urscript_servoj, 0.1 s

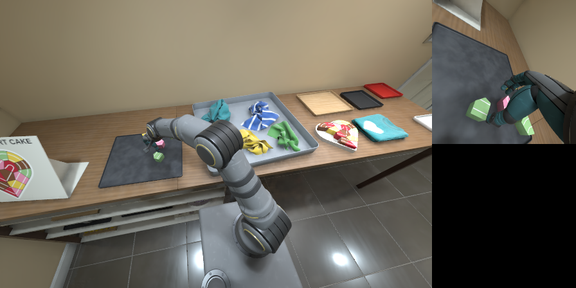R joints -34 36 7 85 2 22 -9, 487 376 106, 0 0 -100, 70 71 0, 54, tips 13 6 105, 18 73 106, 4 73 105. Torso joints 563. Base. Head -10 52. Camera 14 147 678, 61 -11 -79, -17 -98 0
servoj([-0.5916, 0.6322, 0.1137, 1.4810, 0.0415, 0.3919, -0.1647])
rq_move(83)
set_thumb([0.013, 0.006, 0.105])
set_index([0.018, 0.073, 0.106])
set_middle([0.004, 0.073, 0.105])
set_torso([0.563])
set_base([0.000, 0.000, 0.0000])
set_head([-0.1755, 0.9066])

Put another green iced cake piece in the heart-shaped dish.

servoj([-0.5864, 0.6947, 0.1204, 1.5026, 0.0401, 0.3076, -0.1760])
rq_move(81)
set_index([0.018, 0.072, 0.105])
set_base([0.000, 0.000, 0.0001])
